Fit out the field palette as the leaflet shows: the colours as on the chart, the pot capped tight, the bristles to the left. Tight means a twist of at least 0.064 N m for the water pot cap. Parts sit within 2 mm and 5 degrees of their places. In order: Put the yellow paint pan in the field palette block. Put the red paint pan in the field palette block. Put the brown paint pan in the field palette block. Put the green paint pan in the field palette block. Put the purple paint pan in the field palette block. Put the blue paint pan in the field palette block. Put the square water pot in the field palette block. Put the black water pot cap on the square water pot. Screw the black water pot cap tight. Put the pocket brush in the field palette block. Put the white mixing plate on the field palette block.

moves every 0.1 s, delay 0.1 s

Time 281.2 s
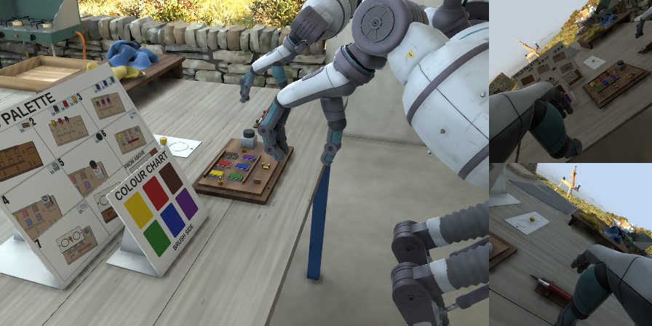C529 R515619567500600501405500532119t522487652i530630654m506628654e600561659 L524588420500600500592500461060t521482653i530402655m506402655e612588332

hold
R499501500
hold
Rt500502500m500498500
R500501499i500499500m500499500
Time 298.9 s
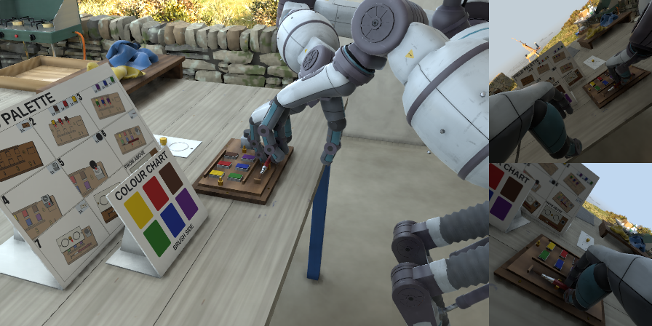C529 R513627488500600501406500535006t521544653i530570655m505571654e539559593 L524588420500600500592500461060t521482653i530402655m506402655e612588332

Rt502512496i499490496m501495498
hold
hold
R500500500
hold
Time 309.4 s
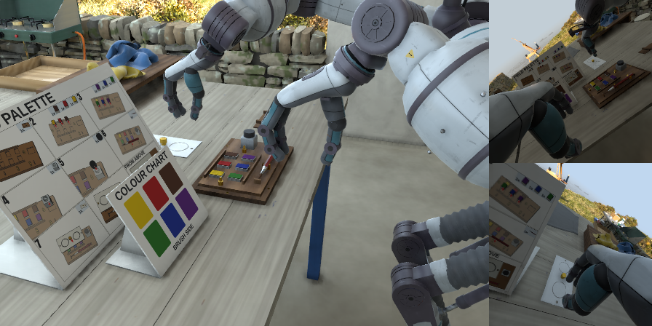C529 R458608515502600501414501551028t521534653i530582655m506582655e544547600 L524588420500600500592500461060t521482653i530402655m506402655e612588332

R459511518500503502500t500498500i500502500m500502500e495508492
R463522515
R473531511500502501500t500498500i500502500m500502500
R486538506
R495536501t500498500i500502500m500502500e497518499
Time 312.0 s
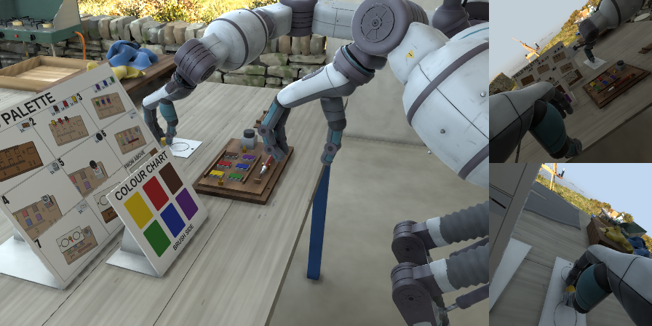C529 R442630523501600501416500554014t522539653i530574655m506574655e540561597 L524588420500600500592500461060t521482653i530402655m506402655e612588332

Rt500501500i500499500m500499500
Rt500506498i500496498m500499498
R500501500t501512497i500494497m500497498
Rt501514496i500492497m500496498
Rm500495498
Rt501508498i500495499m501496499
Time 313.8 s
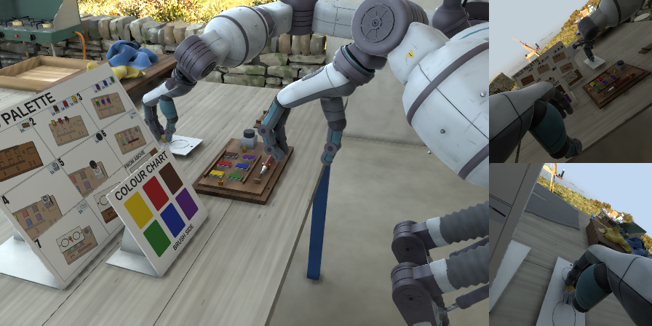C529 R443627523501600501416500554010t522541653i530571654m506572655e540560597 L524588420500600500592500461060t521482653i530402655m506402655e612588332

Rt501512496i499493497
hold
Ri500492497
R500499500
R500498500
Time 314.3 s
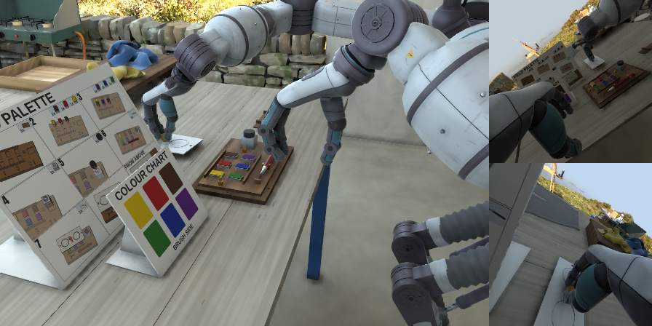C529 R442627523501600501416500554009t523542652i530571654m506572655e540560597 L524588420500600500592500461060t521482653i530402655m506402655e612588332

R500496500
R501494500
R501493500
R502491500e501491500
R502489499
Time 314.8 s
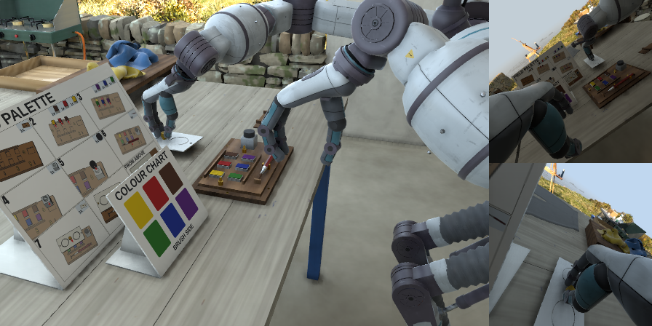C529 R443625523501600501416500554009t523542652i530571654m506572655e540559597 L524588420500600500592500461060t521482653i530402655m506402655e612588332

R502486499
R502485499
R503483500500499500500
R504482499500496500500
R506481499500490500500
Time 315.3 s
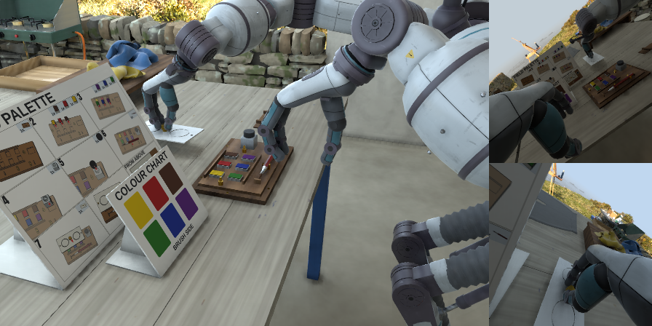C529 R444618523501600501416500554009t523542652i530571654m506572655e541555598 L524588420500600500592500461060t521482653i530402655m506402655e612588332

R509482498500486500500t499511497m501494497
R512483496500484500500e510489517
R514486494500485500500
R517490492500485500500
R519494490499485500500
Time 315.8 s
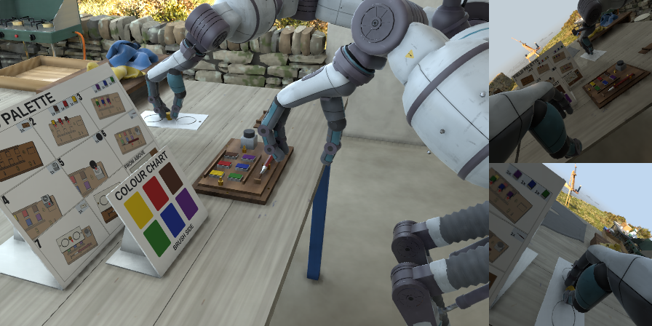C529 R449610521500600502406499534009t522542653i530570654m506572654e545551605 L524588420500600500592500461060t521482653i530402655m506402655e612588332

R519496491499484500500
R519497491499484500500
R519499491500484500500e508501514
R519500490500485500500e508499513
R519500491499485500500
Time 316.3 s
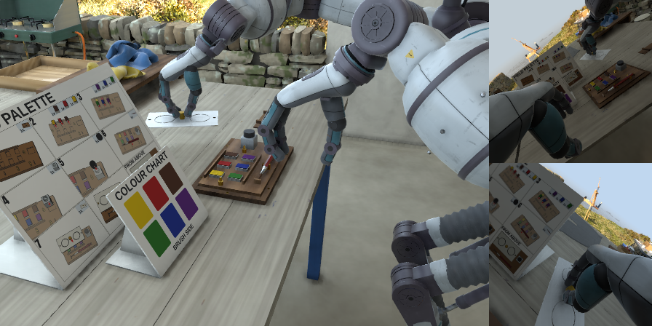C529 R458608516499600501400499507009t522542653i530570654m506572654e549551612 L524588420500600500592500461060t521482653i530402655m506402655e612588332

R519500491499485500500
R518498491499485500500
R519498490500484500500
R520499490500484500500e507502511
R519500490500485500500e506501509
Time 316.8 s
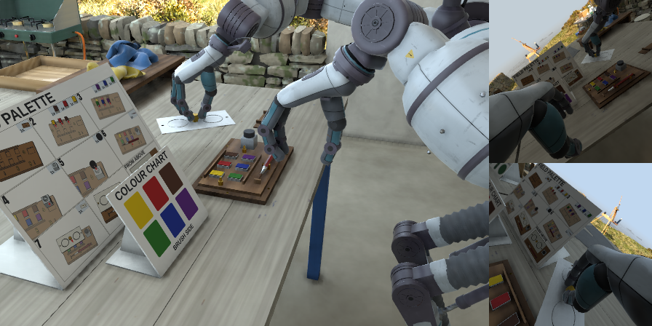C529 R468608511498600501402498481009t522542653i530570654m506572654e553553618 L524588420500600500592500461060t521482653i530402655m506402655e612588332

R518500491499485500500e505504508
R518500489499485499500e504505507
R516499489500485499500e503503505
R515498486500484500500
R516500485500484500500
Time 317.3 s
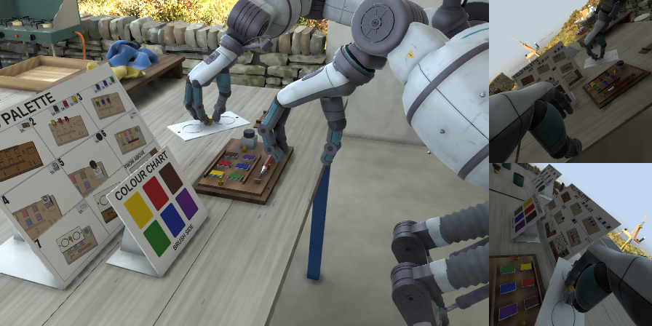C529 R477608506497600500411498455009t522542653i530570654m506572654e555554622 L524588420500600500592500461060t521482653i530402655m506402655e612588332

R515501484500485500500
R512500483499485500500
R511500481499485500500
R510500481500484500500e494505493
R511501481500484500500e494503492
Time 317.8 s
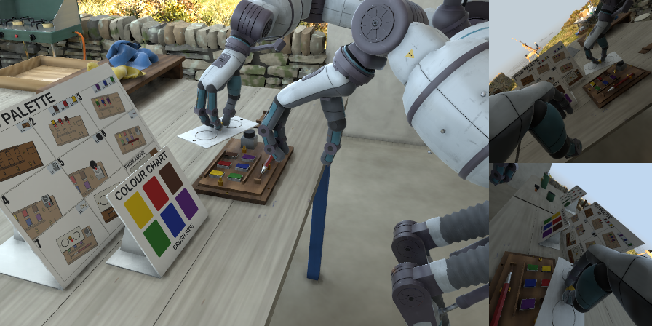C529 R484608497497600499426497433009t522542653i530570654m506572654e554557621 L524588420500600500592500461060t521482653i530402655m506402655e612588332

R511501481500485499500
R511501481500485500500
R512502482500485500500
R511504484499487500500
R509508486
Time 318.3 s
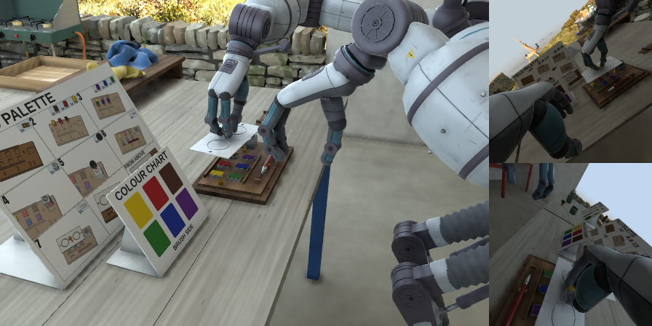C529 R490608488496600499447498415009t522542653i530570654m506572654e550560616 L524588420500600500592500461060t521482653i530402655m506402655e612588332

R506512490500497500500
R504514493e497504496
R502513496e499503499
R502512499
R501510500
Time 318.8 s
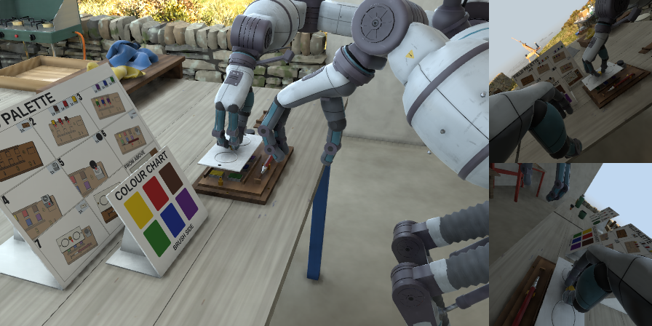C529 R493614483497600499453497412009t522542653i530570654m506572654e548563613 L524588420500600500592500461060t521482653i530402655m506402655e612588332

R500509500
R499506499
R499504500
hold
hold
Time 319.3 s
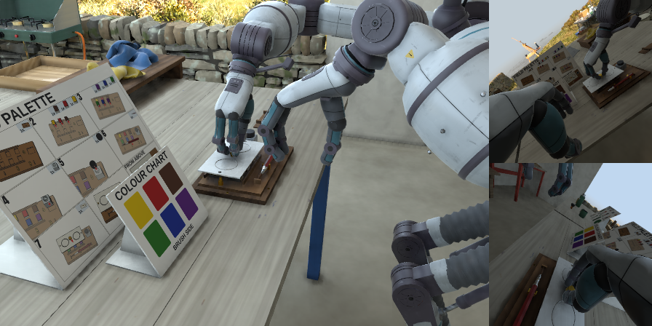C529 R493618483497600499453497412009t522542653i530570654m506572654e548566613 L524588420500600500592500461060t521482653i530402655m506402655e612588332

hold
R500500500i499494498
R500501500
R500502500500499500500
R500502500
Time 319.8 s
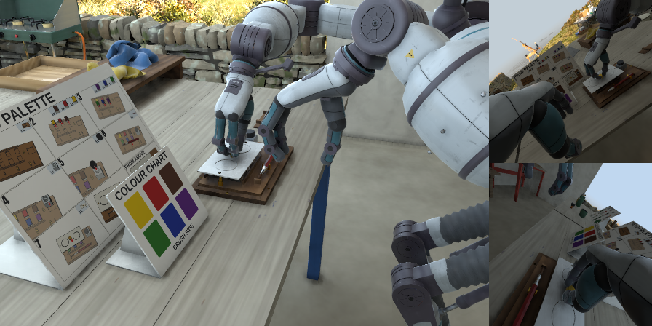C529 R493619483496600499453497412009t522542653i530570654m506572654e548566614 L524588420500600500592500461060t521482653i530402655m506402655e612588332

R500502500500499500500
R500502500
hold
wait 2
R500500500500499500500
R500500500500498500500
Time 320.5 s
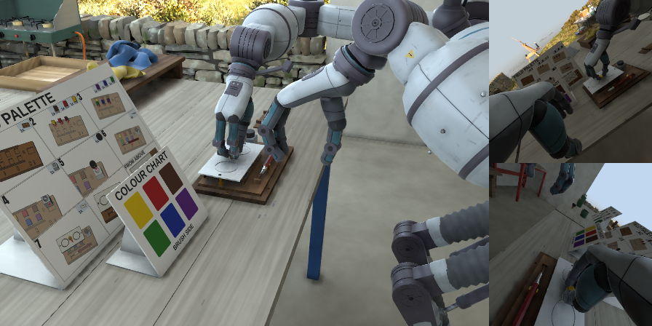C529 R493620483497600499454497411009t522542653i530570654m506572654e548567614 L524588420500600500592500461060t521482653i530402655m506402655e612588332

R500500500500498500500
R500500500500498500500
R500500499
hold
R500501500
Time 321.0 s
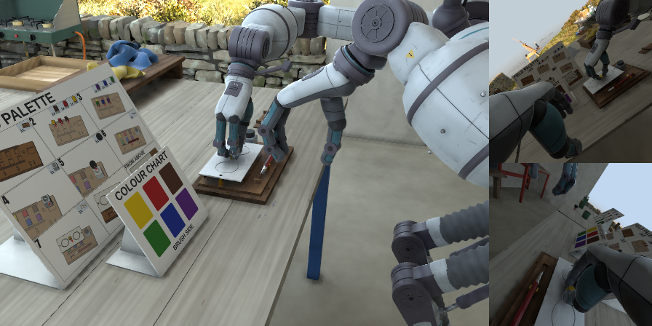C529 R493620483496600499457497410009t522542653i530570654m506572654e548568613 L524588420500600500592500461060t521482653i530402655m506402655e612588332

hold
R500502501
R500502500
R500502500
R500501500
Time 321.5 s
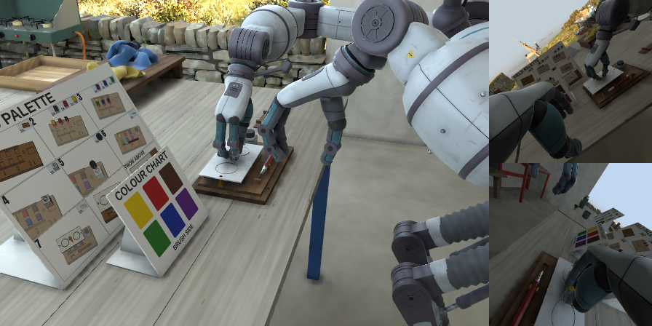C529 R493621483497600499457497410009t522542653i530570654m506572654e548568613 L524588420500600500592500461060t521482653i530402655m506402655e612588332

R500501500
hold
R500501500
R499501500
R499502501
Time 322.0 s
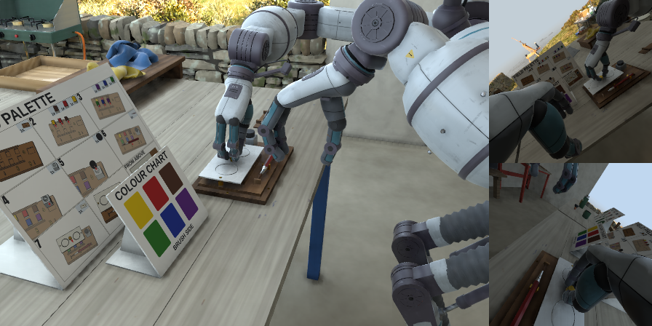C529 R493621483497600499457497410009t522542653i530570654m506572654e548569613 L524588420500600500592500461060t521482653i530402655m506402655e612588332

hold
R500501500
R501501500
hold
R500501500
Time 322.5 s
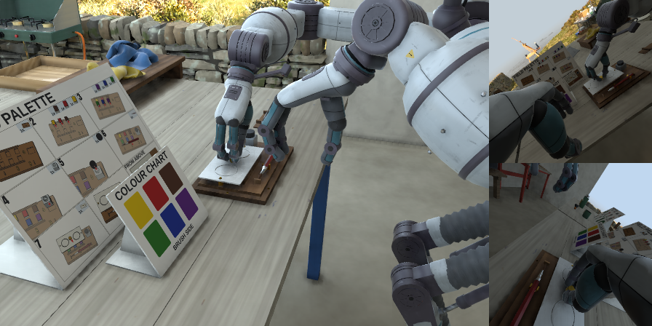C529 R493622483497600499457497410009t522542653i530570654m506572654e548569613 L524588420500600500592500461060t521482653i530402655m506402655e612588332

R499501500
R500501500
hold
R500501499
R500501499
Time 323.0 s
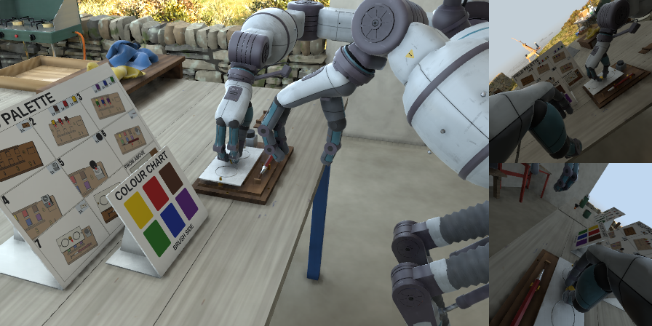C529 R493623483497600499457497410009t522542653i530570654m506572654e548570614 L524588420500600500592500461060t521482653i530402655m506402655e612588332

hold
R501502500
hold
R500500500
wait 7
R500501500
hold
R500502500
hold
R501502500
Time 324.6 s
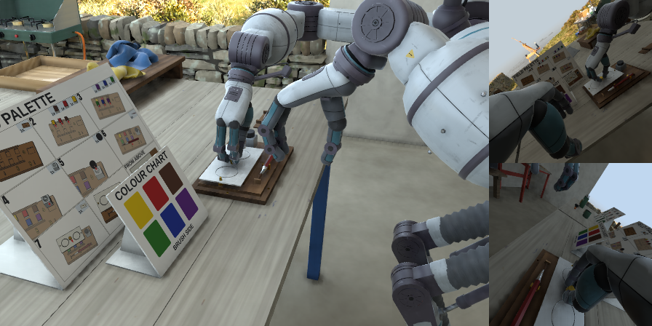C529 R493623483496600499457497410009t522542653i530570654m506572654e548570613 L524588420500600500592500461060t521482653i530402655m506402655e612588332

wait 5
R500500500
hold
hold
hold
R500500500
hold
hold
hold
Rt499508498i500496499m500496498
Rt500502499i500499499m500499499
Rt500499500i500501500m500501500
hold
Rt500499500i500501500m500501500
Rt500499500i500501500m500501500
Rt500497500i500504500m500503500
Rt500492500i500511500m500510500
Rt499493500m500509500
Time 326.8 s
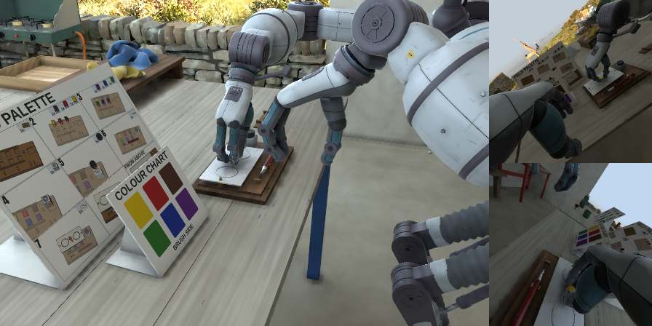C529 R493623483497600499457497410017t522538653i530575654m506575655e548570613 L524588420500600500592500461060t521482653i530402655m506402655e612588332

Rt499496500i500506500m500505500
Rt499500500
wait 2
R500498500
R499495500t500498500i500502500m500502500
R499487500
R500480500m500502500
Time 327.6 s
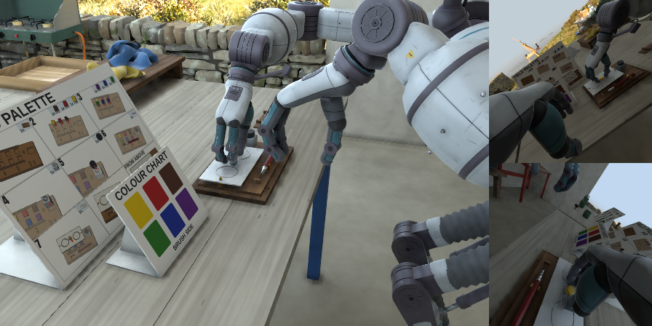C529 R493622483496600499457497410030t521533653i530583654m506583655e548569613 L524588420500600500592500461060t521482653i530402655m506402655e612588332

R500472500t500496500i499504500m500504500
R500467501t500498500i499502500m500502500e501482500
R502463504t500495500i500505500m500505500e503478502
R504463508t500498500i500502500m500502500e505480505
R507466514500501499500t500495500i500505500m500505500e509482511
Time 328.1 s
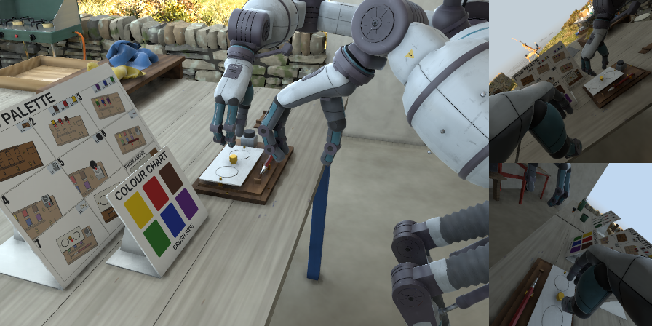C529 R493608483496600499457497410038t521529653i530588654m506587655e548562614 L524588420500600500592500461060t521482653i530402655m506402655e612588332

R508471520500502499500t500498500i500501500m500502500
R510477526500502499500t500495501i500504501m500504500
R513484529500502499500t500498501i500501501m500501500
R514490533501503499500t500495500i500504500m500504500e521494527
R514492534501503499500t501500500i500500499m500501500e522496527
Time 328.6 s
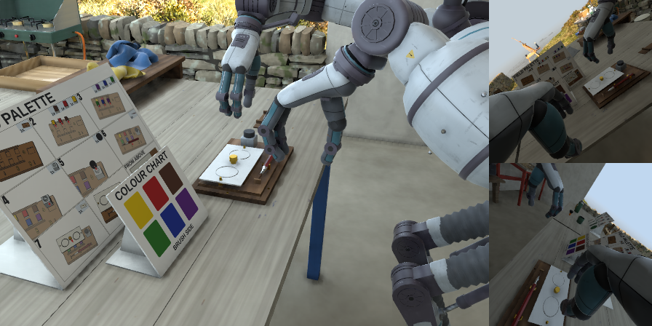C529 R498594494497600499454497411049t521523653i530593655m506593655e555556622 L524588420500600500592500461060t521482653i530402655m506402655e612588332

R514494534500503499500t501497500i500504500m500504500e524498528
R515495534500502499500t500499500i500501500m500501500e525498527
R516495535501503498500t500496500i500504500m500504500
R516495536501503498500t500499500i500501500m500501500
R514496535t500496500i500504500m500503500
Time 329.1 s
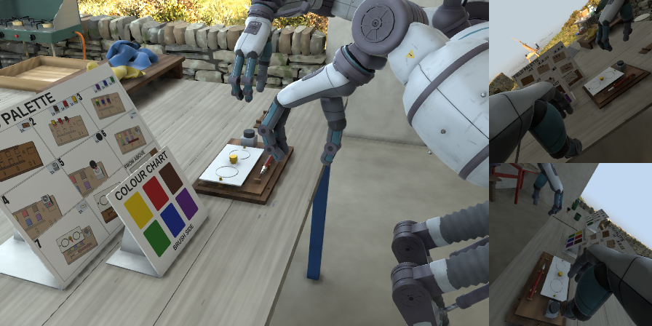C529 R505591511498600499450498413056t521520653i530596655m506596655e567555636 L524588420500600500592500461060t521482653i530402655m506402655e612588332

R512498533500502499500t500499500i500501500m500501500
R509498528501503499500t500496500i500504500m500504500e522500518
R507497523t500499500i500501500m500501500e518496513
R505496515501501499500t500496500i500504500m500504500
R503498509t500493500i500506500m500506500
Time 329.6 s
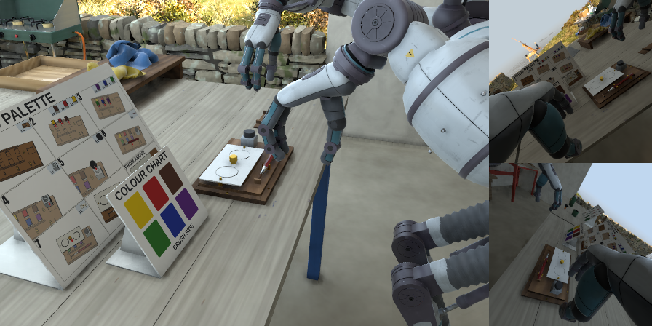C529 R511589526499600500446499416064t521516653i530600655m506600655e580556647 L524588420500600500592500461060t521482653i530402655m506402655e612588332

R501499504t500490500i500509500m500509500
Rt500489500i500510500m500510500
Rt500489500i500511500m500511500
R500500500t500491500i500509500m500509500
hold
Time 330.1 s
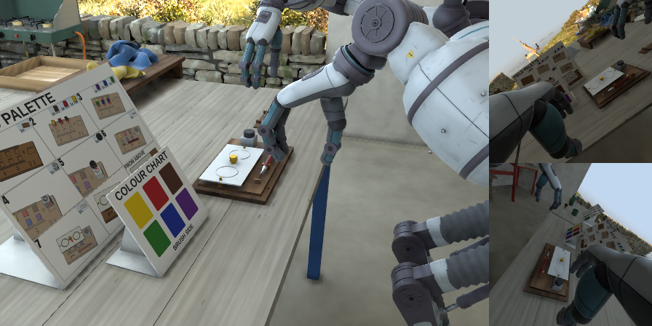C529 R512589529500600500446500416089t521503653i530613655m506613655e582556648 L524588420500600500592500461060t521482653i530402655m506402655e612588332

hold
hold
hold
hold
hold
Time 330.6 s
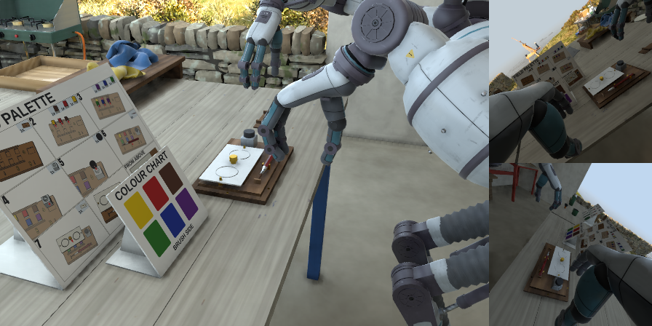C529 R512589529500600500446500416100t521498653i530618655m506618655e582556648 L524588420500600500592500461060t521482653i530402655m506402655e612588332

hold
hold
hold
hold
hold
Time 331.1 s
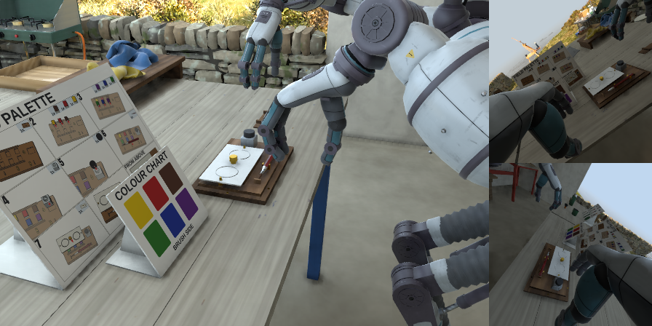C529 R512589529500600500446500416100t521498653i530618655m506618655e582556648 L524588420500600500592500461060t521482653i530402655m506402655e612588332

done
